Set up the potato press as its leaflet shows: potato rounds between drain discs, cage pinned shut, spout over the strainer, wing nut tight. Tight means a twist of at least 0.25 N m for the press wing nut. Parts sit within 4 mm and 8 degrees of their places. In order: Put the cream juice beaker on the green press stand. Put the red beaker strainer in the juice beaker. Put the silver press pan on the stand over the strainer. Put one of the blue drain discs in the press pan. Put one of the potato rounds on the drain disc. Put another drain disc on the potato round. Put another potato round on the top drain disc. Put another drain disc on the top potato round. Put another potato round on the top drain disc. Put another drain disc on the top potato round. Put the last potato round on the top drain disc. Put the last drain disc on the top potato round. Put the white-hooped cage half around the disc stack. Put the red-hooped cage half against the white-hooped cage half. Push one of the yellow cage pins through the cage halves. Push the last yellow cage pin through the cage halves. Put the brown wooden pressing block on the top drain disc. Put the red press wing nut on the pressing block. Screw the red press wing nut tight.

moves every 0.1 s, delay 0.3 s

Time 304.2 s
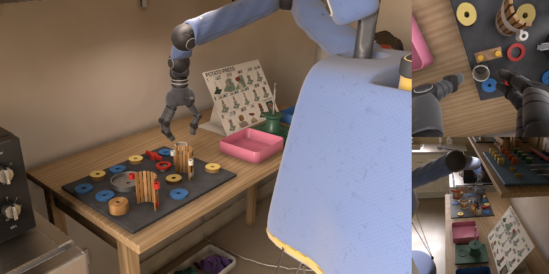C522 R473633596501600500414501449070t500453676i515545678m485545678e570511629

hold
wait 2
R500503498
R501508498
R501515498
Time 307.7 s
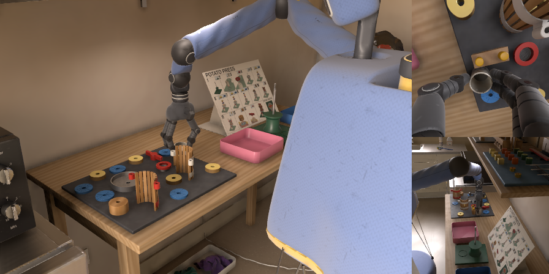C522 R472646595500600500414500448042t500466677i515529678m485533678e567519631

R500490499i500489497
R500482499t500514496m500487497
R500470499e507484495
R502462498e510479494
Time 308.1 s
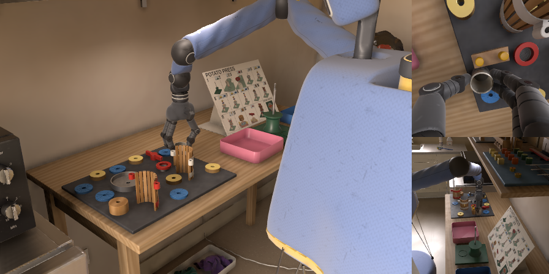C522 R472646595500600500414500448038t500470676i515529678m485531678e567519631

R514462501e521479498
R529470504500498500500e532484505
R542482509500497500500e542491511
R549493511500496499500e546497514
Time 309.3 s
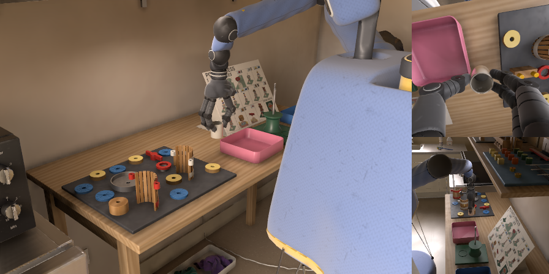C522 R509628604499600500420499440038t500470676i515528678m485531678e608507638

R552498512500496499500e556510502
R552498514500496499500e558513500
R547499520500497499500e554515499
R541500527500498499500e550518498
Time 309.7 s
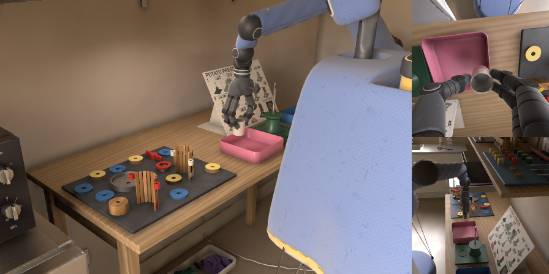C522 R531627610499600500423499436038t500470676i515528678m485531678e631510640

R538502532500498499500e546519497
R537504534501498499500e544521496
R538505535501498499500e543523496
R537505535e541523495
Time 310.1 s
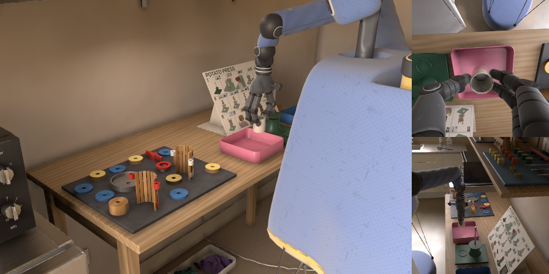C522 R551627619499600499426499433038t500470676i515528678m485531678e655515640

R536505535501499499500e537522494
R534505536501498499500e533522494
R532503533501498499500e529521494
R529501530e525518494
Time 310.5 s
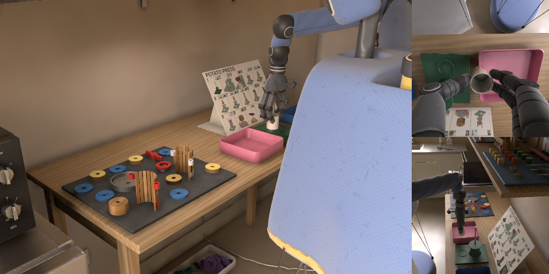C522 R566630633499600499428498431038t500470676i515528678m485531678e673524638

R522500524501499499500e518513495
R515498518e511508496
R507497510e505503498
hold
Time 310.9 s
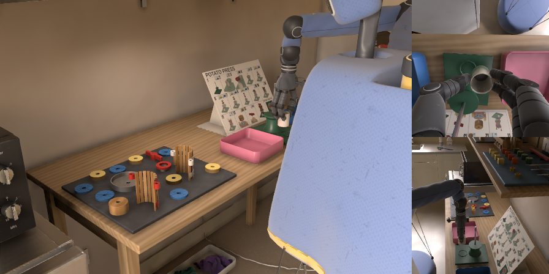C522 R580632647499600499430498429038t500470676i515528678m485531678e686533635

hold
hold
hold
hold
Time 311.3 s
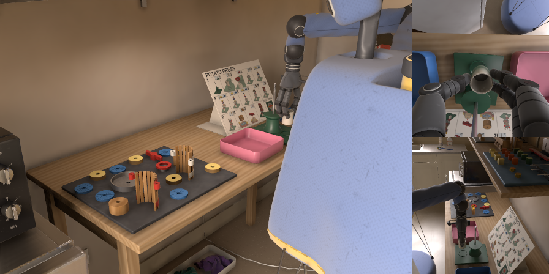C522 R584632653500600499430499429038t500470676i515528678m485531678e689534634

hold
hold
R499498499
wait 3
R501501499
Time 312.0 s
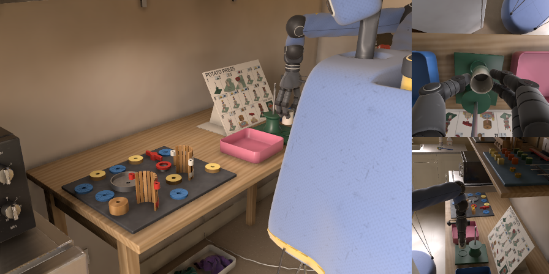C522 R584632653500600499430500429038t500470676i515528678m485531678e689534634

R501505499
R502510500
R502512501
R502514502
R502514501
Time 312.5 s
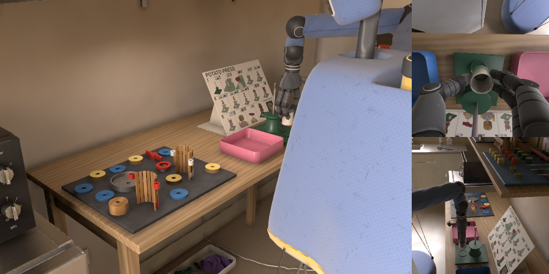C522 R584633653500600499430500429038t500470676i515528678m485531678e689534635

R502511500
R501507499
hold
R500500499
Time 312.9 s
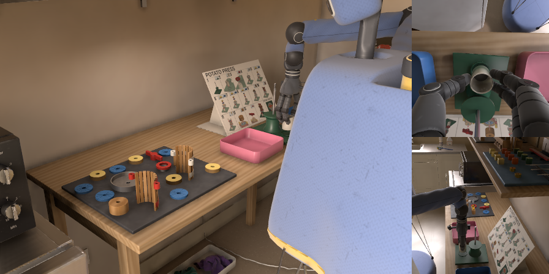C522 R585639654500600499430500429038t500470676i515528678m485531678e689538635

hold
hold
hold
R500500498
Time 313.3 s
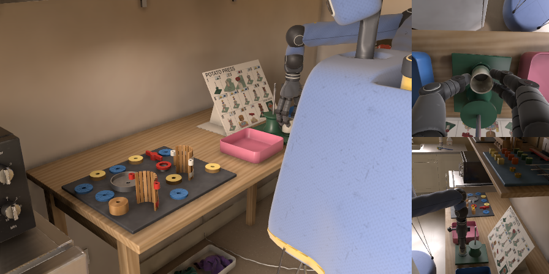C522 R585642654500600499430500429038t500470676i515528678m485531678e689539636

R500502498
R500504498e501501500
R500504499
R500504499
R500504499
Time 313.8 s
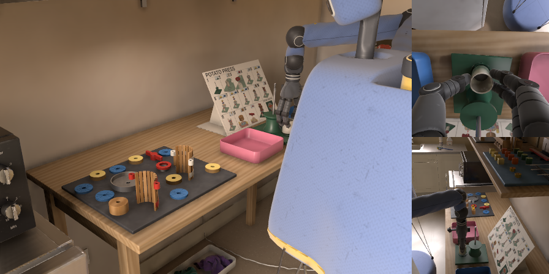C522 R585643654500600499430500429038t500470676i515528678m485531678e690539636

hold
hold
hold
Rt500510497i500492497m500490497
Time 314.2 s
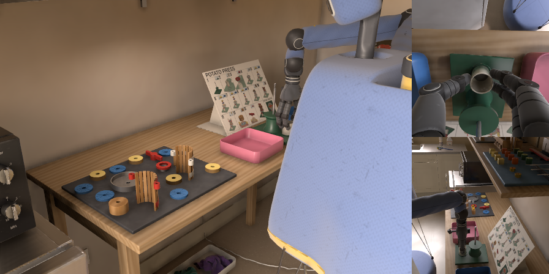C522 R585645654500600499430500429038t500470676i515528678m485531678e689539636

Rt500503499i500497499m500497499
Rt500499500i500501500m500501500
Rt500498500i500502500m500502500
Rt500497500i500504500m500503500
Rt500496500i500505500m500504500
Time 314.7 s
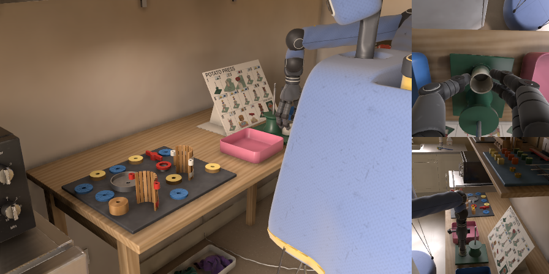C522 R585645654500600499430499429039t500469676i515528677m485532678e689539636

Rt500488500i500513500m500512500
Rm500509500
Rt500492500
hold
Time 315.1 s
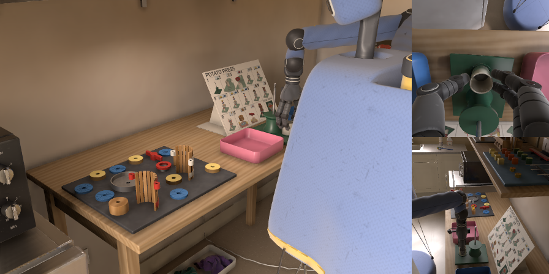C522 R585645654500600499430500429047t500465676i515533678m485535678e689539636

hold
hold
R500490498
R499480498
R499468497
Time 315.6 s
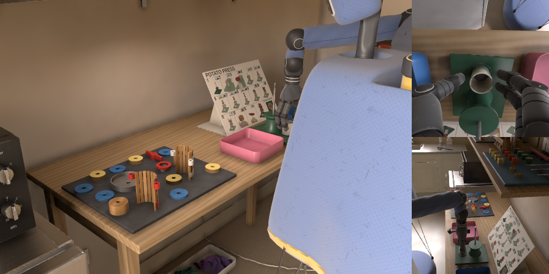C522 R585645654500600499430500429066t500455676i515543678m485543678e689539636

R498462496e501485494
R488463490500498500500e492478497
R476469482500496499500e481475501
R465482474500495499500e470476507
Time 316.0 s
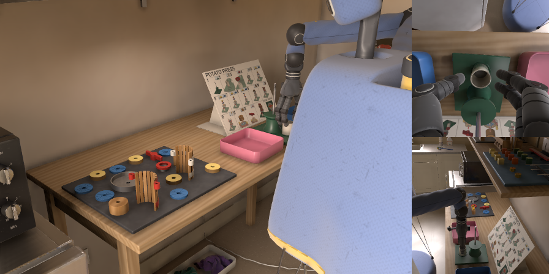C522 R585638654500600500430500429066t500455676i515543678m485543678e690538635

R459493470500495500500e465479509
R457497468500495500500e462480509
R458498467499494500500e461483508
R457498468499494501500e459484508
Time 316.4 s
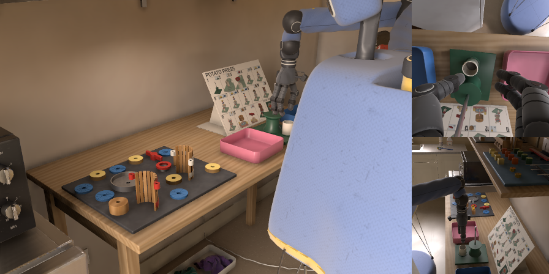C522 R576626648500600500433500426066t500455676i515543678m485543678e682527635

R456499469500494501500e458485508
R456499470500494501500e456487506
R457498470499494501500e457489504
R456496470499494501500e457489503
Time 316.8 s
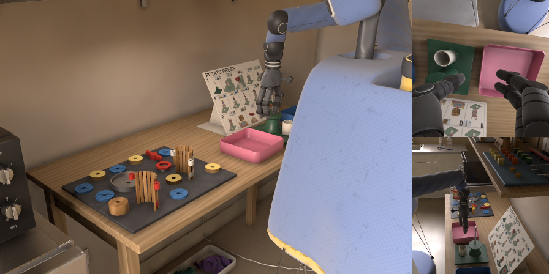C522 R559626635501600500439501420066t500455676i515543678m485543678e664517638

R456497469499494501500e454490502
R453499470500494501500e451492501
R452500473500495501500e450493500
R452500473499495501500e450495498
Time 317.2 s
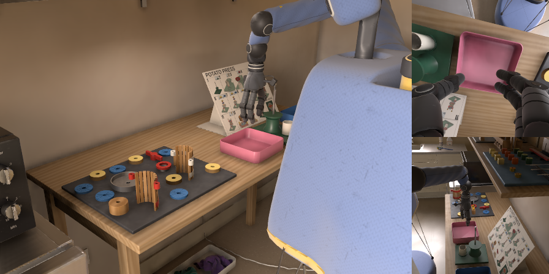C522 R541625623501600500446501416066t500455676i515543678m485543678e644510639

R453499473499494501500e452495497
R454499471500494501500e451496495
R454498470500494501500e451497493
R454499469500494501500e451499491
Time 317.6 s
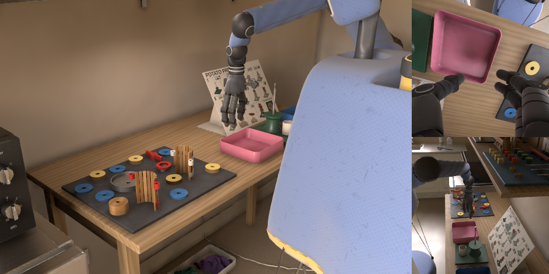C522 R522625611501600500453501412066t500455676i515543678m485543678e621505638

R453499470500494501500e451499489
R453498471500494501500e452499487
R453498471500494501500e453500485
R452498469500494501500e452501483
